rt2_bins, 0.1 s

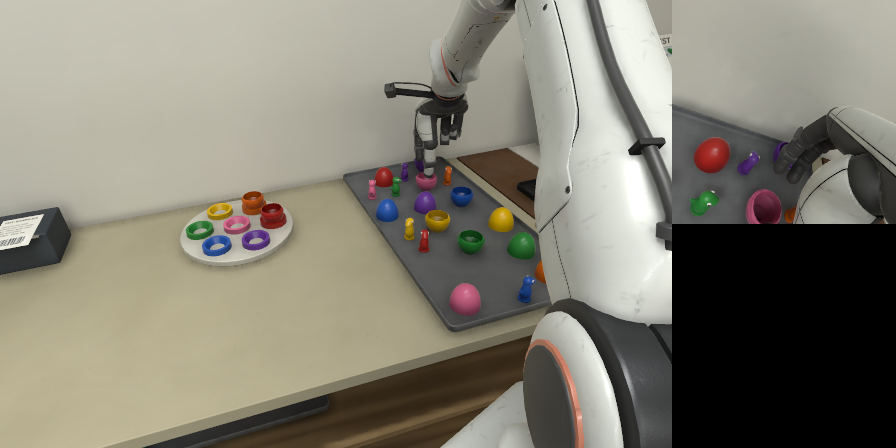R 689 -484 74, 0 0 -100, 76 -64 0, 59, tips 21 27 176, 34 107 178, 9 107 178, -14 57 94, -30 56 84. Base. Camera 42 215 521, 70 -47 -55, -59 -81 -6

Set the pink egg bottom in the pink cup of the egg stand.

0 128 127 122 128 128 128 145 128 128 128 128 128 128 128 128 128 128 128 128 128 128 128 128 128 128
